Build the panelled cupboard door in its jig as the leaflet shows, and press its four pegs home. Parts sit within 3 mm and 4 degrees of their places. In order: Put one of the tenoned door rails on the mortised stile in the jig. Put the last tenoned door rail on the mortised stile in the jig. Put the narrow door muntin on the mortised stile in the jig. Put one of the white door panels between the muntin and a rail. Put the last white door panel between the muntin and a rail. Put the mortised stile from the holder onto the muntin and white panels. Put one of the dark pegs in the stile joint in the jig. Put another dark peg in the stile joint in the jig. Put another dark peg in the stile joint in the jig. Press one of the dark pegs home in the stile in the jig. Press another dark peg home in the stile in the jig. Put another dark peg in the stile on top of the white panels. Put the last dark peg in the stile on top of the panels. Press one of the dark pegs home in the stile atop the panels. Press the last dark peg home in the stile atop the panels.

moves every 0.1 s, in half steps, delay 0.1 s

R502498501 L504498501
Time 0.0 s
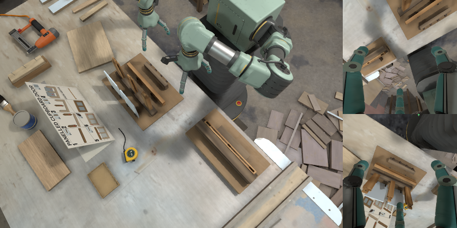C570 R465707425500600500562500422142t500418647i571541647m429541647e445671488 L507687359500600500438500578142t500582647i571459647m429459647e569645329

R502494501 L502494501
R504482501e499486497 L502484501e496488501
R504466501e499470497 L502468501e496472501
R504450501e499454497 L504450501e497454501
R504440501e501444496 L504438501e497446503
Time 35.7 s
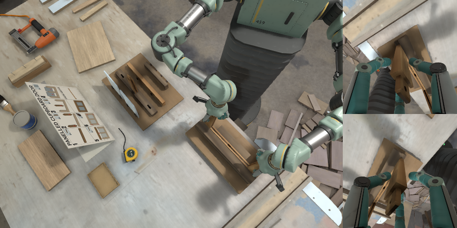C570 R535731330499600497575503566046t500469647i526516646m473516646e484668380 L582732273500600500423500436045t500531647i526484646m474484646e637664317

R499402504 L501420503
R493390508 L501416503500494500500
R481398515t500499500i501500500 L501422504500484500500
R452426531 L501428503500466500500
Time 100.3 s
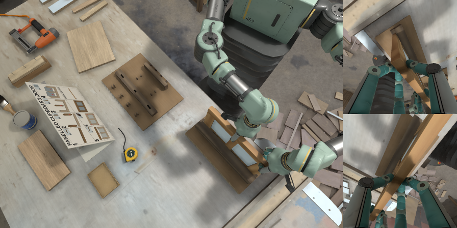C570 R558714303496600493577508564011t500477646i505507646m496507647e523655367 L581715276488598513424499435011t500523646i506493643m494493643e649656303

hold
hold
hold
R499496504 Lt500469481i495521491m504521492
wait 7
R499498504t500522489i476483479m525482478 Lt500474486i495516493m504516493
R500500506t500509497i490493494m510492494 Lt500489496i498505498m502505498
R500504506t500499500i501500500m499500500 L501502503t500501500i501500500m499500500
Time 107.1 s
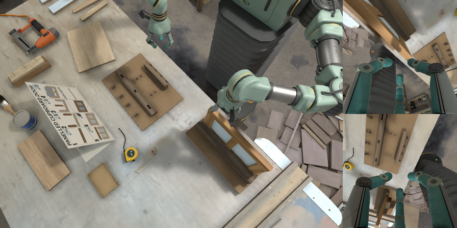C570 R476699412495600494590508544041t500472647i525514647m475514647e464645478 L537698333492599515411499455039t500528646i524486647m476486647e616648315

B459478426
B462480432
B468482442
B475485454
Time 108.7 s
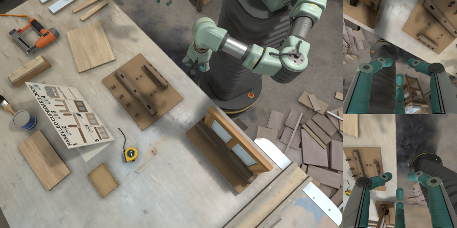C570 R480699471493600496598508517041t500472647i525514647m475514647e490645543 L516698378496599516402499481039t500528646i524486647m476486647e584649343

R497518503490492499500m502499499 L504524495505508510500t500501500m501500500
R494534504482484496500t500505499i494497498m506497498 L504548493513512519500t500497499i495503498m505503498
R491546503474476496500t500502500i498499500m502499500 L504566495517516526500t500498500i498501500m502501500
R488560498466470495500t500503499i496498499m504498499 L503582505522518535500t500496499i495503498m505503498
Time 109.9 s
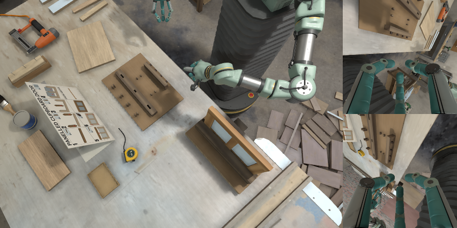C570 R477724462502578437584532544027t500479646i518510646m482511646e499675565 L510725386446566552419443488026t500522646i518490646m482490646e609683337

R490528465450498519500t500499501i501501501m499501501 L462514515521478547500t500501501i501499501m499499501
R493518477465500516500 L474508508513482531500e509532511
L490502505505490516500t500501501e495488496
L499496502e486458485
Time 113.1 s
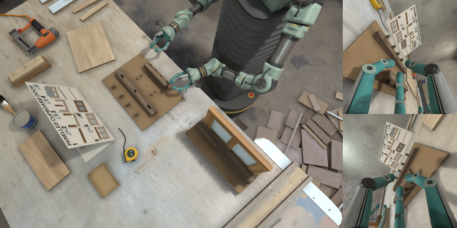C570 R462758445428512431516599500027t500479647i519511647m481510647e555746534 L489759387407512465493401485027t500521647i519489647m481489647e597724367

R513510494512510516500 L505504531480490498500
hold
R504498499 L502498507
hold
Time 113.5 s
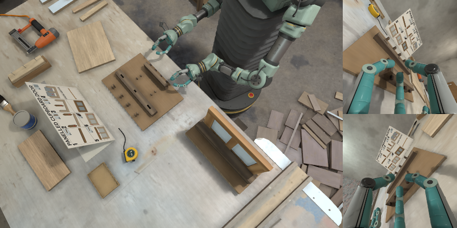C570 R464760444424509436507600506027t500479647i519511647m481510647e564749525 L490760392409509459492400496027t500521647i519489647m481489647e594729375

hold
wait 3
R500496500499500502500
hold
R500496500
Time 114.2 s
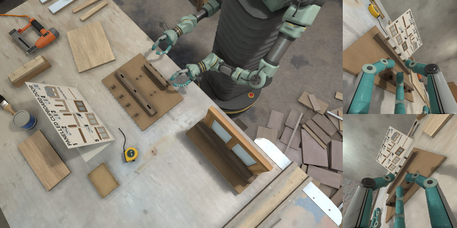C570 R464760444423509436507600506027t500479647i519511647m481510647e564749525 L490761392409509459492400496027t500521647i519489647m481489647e594730375

hold
hold
R503506490 L498506514500492500500
R502518480 L493518529498484499500
R502532467 L491534548500474500500
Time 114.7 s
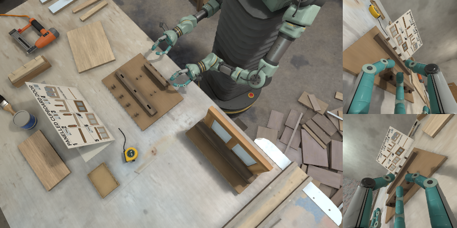C570 R464761443423509436506600506027t500479647i519511647m481510647e564749524 L490761393410509456492400496027t500521647i519489647m481489647e594730376

R502540463 L490542556498470499500
R501544458 L490544558500468500500
R498542461e469494467 L490540551500472500500
R491536468 L489532528500480500500
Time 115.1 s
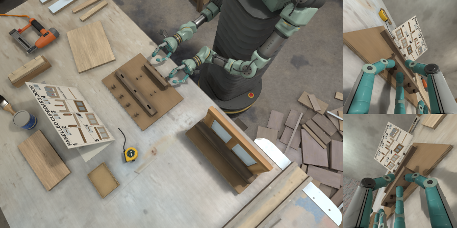C570 R463768436423508436506600505027t500479647i519511647m481510647e562748518 L488769401420508441493400495027t500521647i519489647m481489647e589737395

R488526479 L487524506
R489514488 L489512494
hold
L501498498
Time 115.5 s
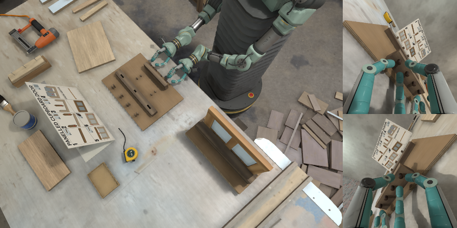C570 R461773432423508436506600505027t500479647i519511647m481510647e556747515 L486773403424508436493400495027t500521647i519489647m481489647e584739406

hold
hold
hold
hold
L501498498
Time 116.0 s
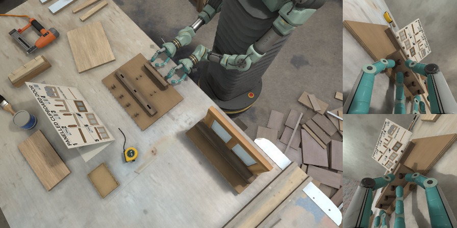C570 R461773432423509436507600506027t500479647i519511647m481510647e556747515 L486773403424509436493400495027t500521647i519489647m481489647e584739406

hold
L501498498
hold
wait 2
R496498492 L494498494
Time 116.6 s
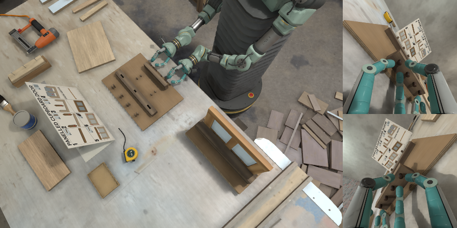C570 R461773432423509436507600506027t500479647i519511647m481510647e556747515 L485774403424509436493400495027t500521647i519489647m481489647e584738406

R488500484 L485498489
R485500481 L480498485
R484502484 L482500486
R487500487 L487500487
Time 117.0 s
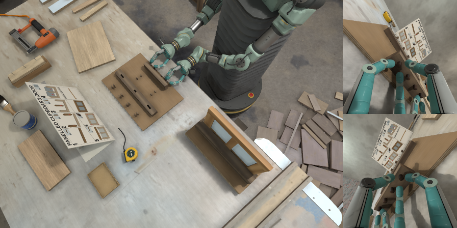C570 R459774429423508436506600506027t500479647i519511647m481510647e554746513 L482774401424508436493400495027t500521647i519489647m481489647e582737406

R489500490 L491500489
hold
R499498497 L499496496
hold
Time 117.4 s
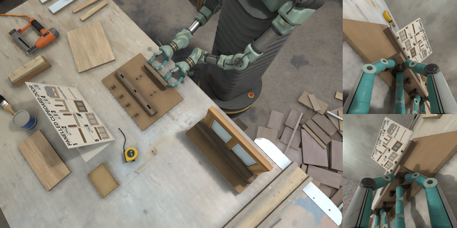C570 R457774428423509436506600505027t500479647i519511647m481510647e550745511 L481774399424509436493400495027t500521647i519489647m481489647e580736406

Rt500505500i496498500m504498500 Lt500495500i497502500m504502500
Rt500506500i495497500m505498500 Lt500494500i496503500m504503500
Rt500506500m505498500 Lt500494500i496503500m504503500
Rt500506500i495497500m505498500 Lt500494500i496503500m505503500
Rt500506500i495497500m505497500 Lt500494500i495502500m505503500
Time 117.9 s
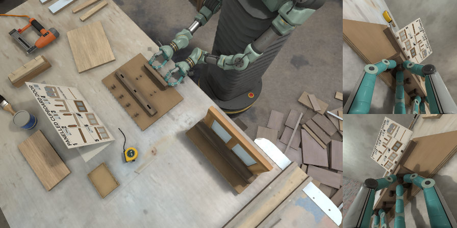C570 R457774428423509436507600506018t500484647i515509647m485509647e550745511 L481774399424509436493400495018t500516647i515491647m485491647e580736406

Rt500506500i495497500m505497500 Lt500494500i495502500m505503500
Rt500501499i499499499m505497499 Lt500498500i495502500m501500500
Rt500511494i487492492m512493493 Lt500494497i493504496m508504496
Rt500520487i476486482m523487482 Lt500484490i481511487m521511486
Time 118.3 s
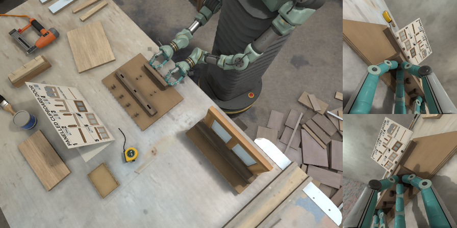C570 R457774428423508436506600505011t500488648i512507648m488507648e550745511 L481774399424508436493400495011t500512648i512493648m487493648e580736406

Rt500521487i474486481m524486481 Lt500476484i473515478m529516477
Rt500519489i477487484m521487484 Lt500474483i472515477m530516476
Rt500518490 Lt500474482i471515476m531517475
Li472515477
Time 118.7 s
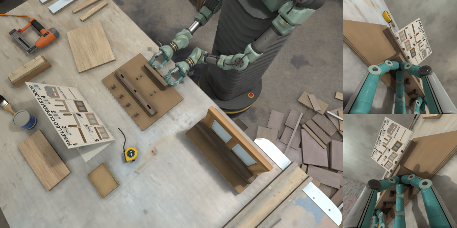C570 R457774428423509436506600506007t500490646i511506646m490506646e550745511 L480774399424508436493400495007t500511647i510495646m489494646e580736406

hold
Lm530517475
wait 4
R504498499
hold
hold
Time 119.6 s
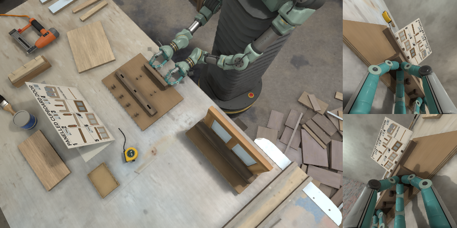C570 R457774428423508436506600506007t500490646i511506646m490506646e550745511 L480774399423508436494400495007t500511647i510495645m489494646e580736406

R504498501 L503500503503500499500
R503498503 L505502504
R504498506 L506502506
R508498509t500521487i474486481m524486482 L510504509
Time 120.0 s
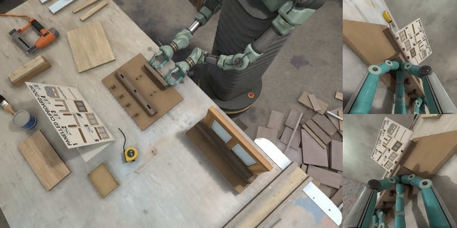C570 R457774428423508436506600505007t500489646i511506646m490506646e551745511 L480774399424508436493400495007t500511647i510495645m489495646e580736405

R511498510 L513502513
R515498513t500523486i471484478m526485479 L516502516
R518496514t500525484i469483475m529483476 L522502517
R522496517 L525502521t500473482i471513478m529517476
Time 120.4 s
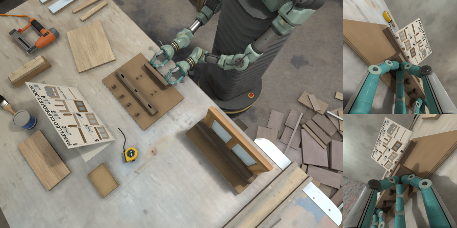C570 R459774429423508436506600505007t500490646i511506646m490506646e552746512 L481774400424508436494400495007t500511647i511496645m489495646e581737406

R525496521 L530500524
R525494521 L527496521
R518492514500500500500 L518496514t500476484i472515478
hold
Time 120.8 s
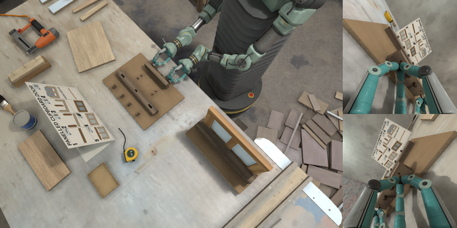C570 R463774433423509436507600506007t500490646i511506646m490506646e557747515 L486774404424509436493400494006t500508645i509493645m487495646e584739406

Li474518478m533515475
L502496501
Lt499477484i476518479m534513475
hold
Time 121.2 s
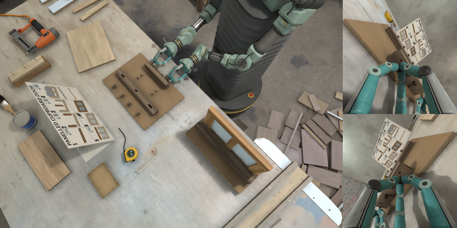C570 R463774433423509436507600506007t500490646i511506646m490506646e558748516 L487774404424509436493400494006t500508645i507493645m486497646e585739407

hold
Lt499477484i476519479m535513474
Lt499477485
Re484496510 Lt499477485m535512474
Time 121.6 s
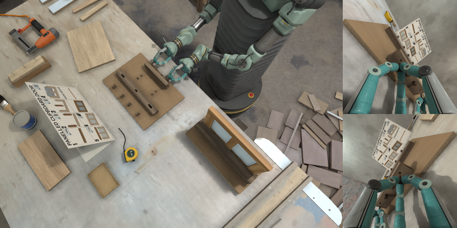C570 R463774433423509436507600506007t500490646i511506646m490506646e558748516 L487774404424509436493400494006t500508645i508493645m486496646e585739407

Lt499477485i476519479
Re476494517 Lt499477485m535512474
Re476494517 Lt498477485
Re470494520 Lt498477485i476519479m535512474
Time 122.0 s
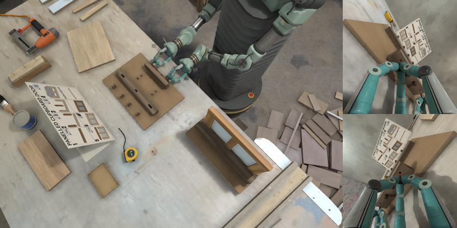C570 R463774433423509436507600506007t500490646i511506646m490506646e556747518 L487774404424509436493400494006t500508645i508494645m487495646e585739407

Re469492519 Lt498477485
Re464490520 Lt498478485i474516479
Re459486523 Lt500484489i473504484m525520478
Re455484523 Lt500485490i472506481m509517489
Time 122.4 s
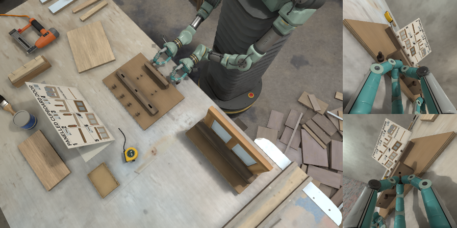C570 R463774433423509436507600506007t500490646i511506646m490506646e552746522 L487774404424509436493400494001t500499640i511507642m511493635e585739407

Re497500497 Lt500510507i499487505m480503513
Lt500508507i497488505m482504513
Lt500506506i495489504m484505511
Li491491501m488505508
